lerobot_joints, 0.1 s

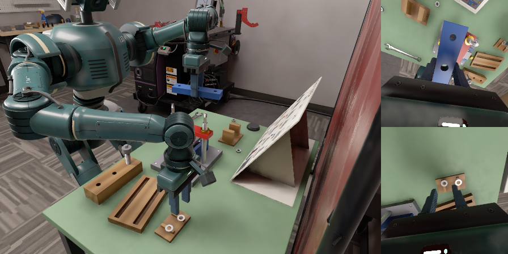R joints 85 32 -90 66 -93 85 -146, 582 -228 71, 0 0 -100, -1 -100 0, 36. L joints 113 23 -96 92 -69 92 -101, 450 61 249, -1 0 -100, 20 -98 0, 40. Torso joints 355. Base. Camera 827 -572 522, -47 74 -49, 84 54 1
{"right_j1.pos": 84.6, "right_j2.pos": 32.3, "right_j3.pos": -90.0, "right_j4.pos": 65.8, "right_j5.pos": -93.0, "right_j6.pos": 85.4, "right_j7.pos": -146.0, "right_grip.pos": 33, "left_j1.pos": 112.5, "left_j2.pos": 22.9, "left_j3.pos": -96.5, "left_j4.pos": 91.9, "left_j5.pos": -68.9, "left_j6.pos": 92.1, "left_j7.pos": -100.6, "left_grip.pos": 36, "t1.pos": 354.8, "forward.pos": 0.0, "left.pos": 0.0, "turn_left.pos": 0.0}

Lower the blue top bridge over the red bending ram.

{"right_j1.pos": 84.5, "right_j2.pos": 32.4, "right_j3.pos": -90.0, "right_j4.pos": 66.0, "right_j5.pos": -93.1, "right_j6.pos": 85.3, "right_j7.pos": -145.9, "right_grip.pos": 33, "left_j1.pos": 111.6, "left_j2.pos": 17.6, "left_j3.pos": -94.9, "left_j4.pos": 87.9, "left_j5.pos": -69.7, "left_j6.pos": 92.3, "left_j7.pos": -106.6, "left_grip.pos": 27, "t1.pos": 355.1, "forward.pos": 0.1, "left.pos": 0.1, "turn_left.pos": 0.0}
